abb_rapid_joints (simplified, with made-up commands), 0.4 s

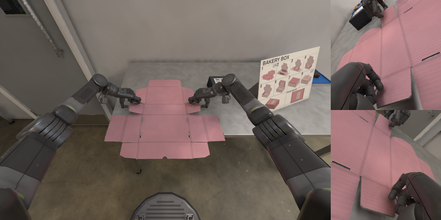R joints 60 23 -47 40 93 -71 -78, 606 -186 815, 3 12 -99, 25 96 12, 26, tips 16 19 107, 16 75 108, 6 44 74, -10 40 66, -21 39 60. L joints 62 26 -57 41 102 -68 -77, 604 192 817, 3 -12 -99, -26 96 -12, 26, tips 17 -19 106, 16 -75 108, 6 -44 74, -10 -40 66, -22 -39 60. Torso joints 309. Base. Head 0 48. Camera 86 0 1396, 64 0 -76, 0 -100 0
T_ROB_R: MoveAbsJ [60.2,22.9,-47.3,39.5,93.0,-70.7,-77.6], v10, fine, tool0;
T_ROB_R: g_MoveTo 25.7;
T_ROB_R: Set_thumb [16.2,18.9,106.6];
T_ROB_R: Set_index [16.3,75.4,107.6];
T_ROB_R: Set_middle [5.8,43.9,74.4];
T_ROB_R: Set_ring [-9.9,39.9,66.1];
T_ROB_R: Set_little [-21.4,39.0,59.7];
T_ROB_L: MoveAbsJ [62.3,25.8,-56.5,40.8,101.8,-67.6,-77.2], v10, fine, tool0;
T_ROB_L: g_MoveTo 25.5;
T_ROB_L: Set_thumb [16.6,-18.7,106.5];
T_ROB_L: Set_index [16.3,-74.9,107.5];
T_ROB_L: Set_middle [6.1,-43.6,74.1];
T_ROB_L: Set_ring [-9.9,-40.5,66.0];
T_ROB_L: Set_little [-21.5,-39.1,59.6];
Set_torso [309.1];
Set_base [0.0,0.0,0.0];
Set_head [0.0,48.1];

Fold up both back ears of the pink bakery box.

T_ROB_R: MoveAbsJ [59.4,20.0,-48.2,41.3,90.9,-67.8,-74.1], v100, fine, tool0;
T_ROB_R: g_MoveTo 25.6;
T_ROB_R: Set_thumb [16.8,19.0,106.8];
T_ROB_R: Set_index [16.1,74.8,107.6];
T_ROB_R: Set_middle [6.3,43.9,74.5];
T_ROB_R: Set_ring [-10.0,40.4,66.2];
T_ROB_R: Set_little [-20.7,39.0,59.7];
T_ROB_L: MoveAbsJ [62.5,23.5,-60.0,42.5,102.0,-63.6,-73.9], v100, fine, tool0;
T_ROB_L: g_MoveTo 25.6;
T_ROB_L: Set_thumb [16.5,-18.7,106.5];
T_ROB_L: Set_index [16.3,-75.0,107.6];
T_ROB_L: Set_middle [6.1,-43.6,74.2];
T_ROB_L: Set_little [-21.3,-39.1,59.7];
Set_base [0.1,0.2,0.0];
Set_head [-0.2,47.9];
